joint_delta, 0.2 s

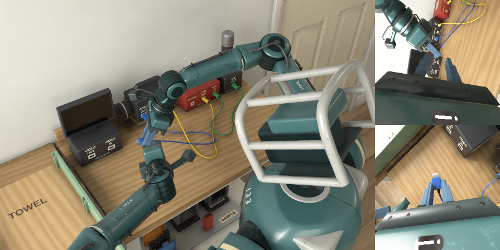R joints 119 28 -112 95 109 -57 16, 525 -47 135, 29 31 -91, 72 -69 0, 20. L joints 116 47 -107 137 36 -40 2, 431 12 187, 65 -66 -39, -41 13 -90, 39. Torso joints 253. Base. Camera -124 591 988, 46 -59 -66, -80 -60 -1

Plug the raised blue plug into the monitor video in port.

R503461478478473512607481 L633507443473754559382504 T499 B500500500
